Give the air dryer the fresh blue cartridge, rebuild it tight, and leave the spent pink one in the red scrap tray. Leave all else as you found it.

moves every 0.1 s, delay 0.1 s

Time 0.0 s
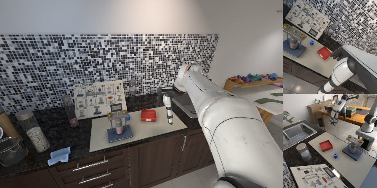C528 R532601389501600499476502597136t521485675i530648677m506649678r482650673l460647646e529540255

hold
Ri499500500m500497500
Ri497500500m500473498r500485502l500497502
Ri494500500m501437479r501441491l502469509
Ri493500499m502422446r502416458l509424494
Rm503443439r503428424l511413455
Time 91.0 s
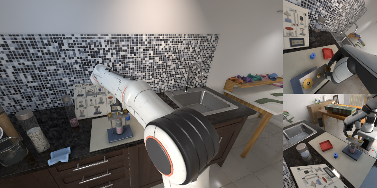C528 R474606401500600497561502579011t521544677i522589678m509563595r486557584l470558576e516543287

R501499500500487500500m500500496r500501496l500501497
R501500500500480500500
R501499499501475501500m500501497r499502498l500501498
R501499499501470501500
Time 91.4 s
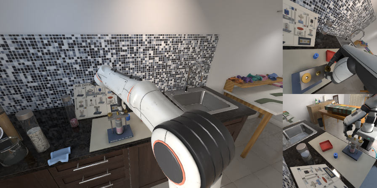C528 R474606401501600497536502593011t521544677i522589678m509563591r486558580l469559573e521541281

R501500499501468501500
R500500499500469501500r500502499
R500499499500469501500
R500500499500470502500
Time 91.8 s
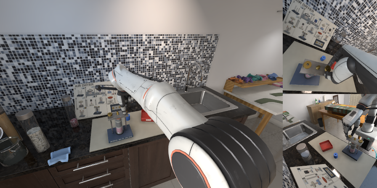C528 R473606401503600497494503600011t521544676i522589678m509564589r486560580l469559572e525540277

R501500499500471502500
R500499499500472502500
R500499498500473502500
R500500498500473502500
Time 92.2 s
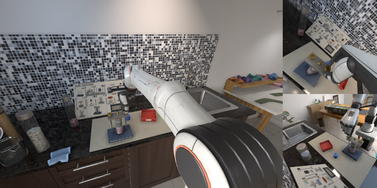C528 R473606401503600498451503587011t521544676i522589678m509564589r486561579l469559572e527540277

R500500499500472501500
R500500498499470501500
R500500498499469501500
R500500498499468501500
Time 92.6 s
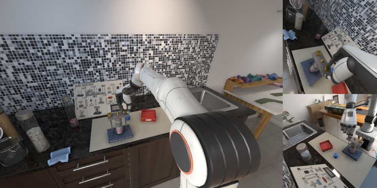C528 R473606401503600501415502553011t520544676i522589678m509564589r486561579l469559572e526542286

R500500498499468501500
R500500498499471500500
R500500498499475500500t505517495i502483495
R500500498498483500500
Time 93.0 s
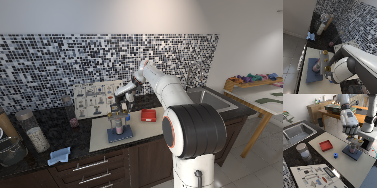C528 R473606401502600503401502511011t520544676i522589678m509564589r486561579l469559572e525546299

R500500498498489500500
hold
hold
hold
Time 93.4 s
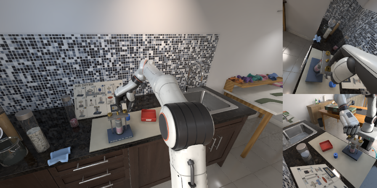C528 R473606401502600502400502501011t521544676i522589678m509564589r486561579l469559572e524548303

R500499499500500500500
hold
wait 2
R500499499500500500500
hold
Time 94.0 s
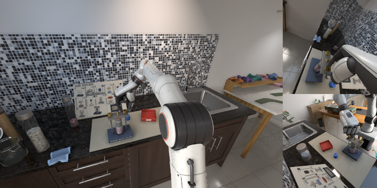C528 R473606401501600502400501500011t521544677i522588678m509564589r486561579l469559572e524548304

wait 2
Rt502514497i502488497
Rt501505499i501496499
Rt500499500i500501500
Rt500499500
Rt500499500i499502500
Rt501498500i500502500
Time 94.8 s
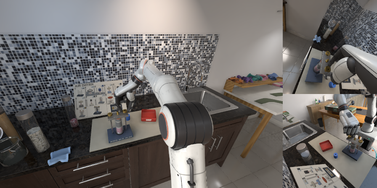C528 R473606401501600502400501500015t521541677i522590678m509564589r486561579l469559572e524549304

Rt501495500i500506500m500499502r500499502l500499502
Rt501495499i500505500m500500503
Rt500497500m500499510r500497508l500499506
Rm499499512r500498506l502496506
R501499499500501500500i500501500l501498508
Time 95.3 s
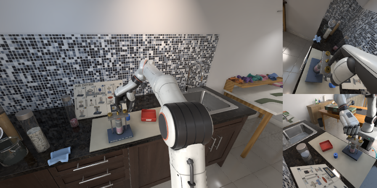C528 R473606401501600502400501500022t522536677i522596678m510562596r486558585l469558576e524548304

R501500498500505499500m499500506r500498505
R501500497500510499500l500500505
R501499498500518500500m500500503r500498504
R501499499500527500500r500500503
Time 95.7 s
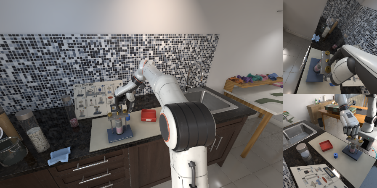C528 R473606400502600501400502508022t522536677i522597678m509562604r486556590l469556583e524547301

R501499499501532500500r500501502
R501498499501534500500r500501502
R501498498501533500500
R501498499502531500500
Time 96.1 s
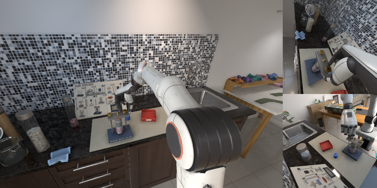C528 R473606401503600498418503557022t522536677i522597678m509561605r486557593l470555584e526542285

R501498499502528500500
R501498499502528499500
R501499499501528499500
R500499499501527499500
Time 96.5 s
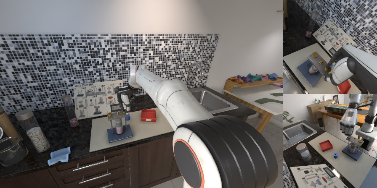C528 R473606401502600498446503584022t522536677i522597678m509561605r486557594l470555584e527540278

R500499499501528499500
R501499499501529499500
R501499499501529499500
R501499500500532498500
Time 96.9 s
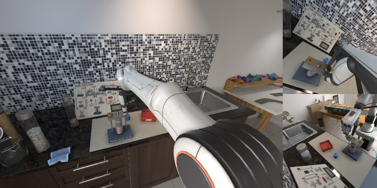C528 R473606401500600497487503599022t522536677i522597678m509561605r486557594l470555584e527540275

R501499500500535498500
R500500500500536499500
R500500500500533499500
R500500500499525498500
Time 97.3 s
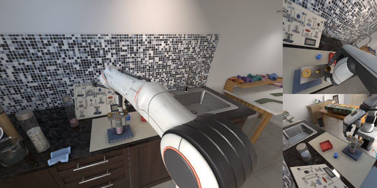C528 R474606401498600498543503590022t522536677i522597678m509561605r486557594l470555584e520542283

R500500500499516498500
R501500500499508499500
R502499499
hold
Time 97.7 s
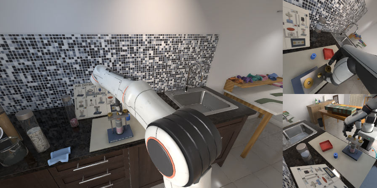C528 R474606401499600498561502579022t522536677i522597678m509561605r486557594l470555584e517543286

R501499499500500499500
hold
Rt499502500
Rt499506500i499495500
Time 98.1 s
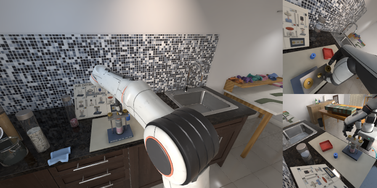C528 R474606401500600498562502579022t522536677i522597678m509561605r486557594l470555584e516543287

hold
Rt500506500i500495500
Rt500505500i500494500
Rt500505500i500494500
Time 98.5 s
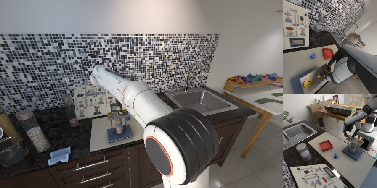C528 R474606401500600498562502579013t521543677i522593678m509561605r486557594l470555584e516543287

Rt500502500i500494500
Rt501505498i501494498m500500499r500500499
Rt501512496i502488496m500500496r500501496l501501497
Rt502519494i503483494m500499495r500500496l501501496
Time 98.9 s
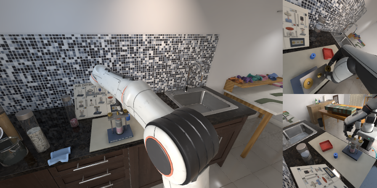C528 R474606401500600498562502579010t521544677i522590678m509562604r486557592l470556584e516543287

Rm500500495r500500496
R501498499500497500500i502483495m500500495r500500496l501501496
R501498499500493500500m500500495r500500496
R501498500500485501500m500500496r500501496l500501497
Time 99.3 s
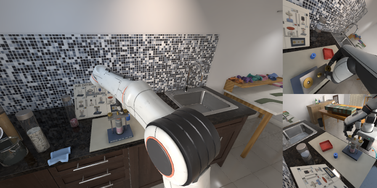C528 R474606401500600497559502581009t522545676i522590678m509562599r486557588l470557579e516543286

R501499500500477501500m500500496r500501496l500501497
R501498499501470501500m500500496r499501496l500501497
R501498499501465501500
R501499499501465501500i503483495m500501496r499501497l500501497
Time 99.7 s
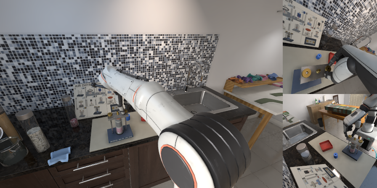C528 R473606401502600497518503598009t521545676i522590678m509562593r486558583l470558575e523541278

R501498499501467501500
R501498500500469501500
R501499500500470502500m500502498r500502499l500500499
R501499500500472502500
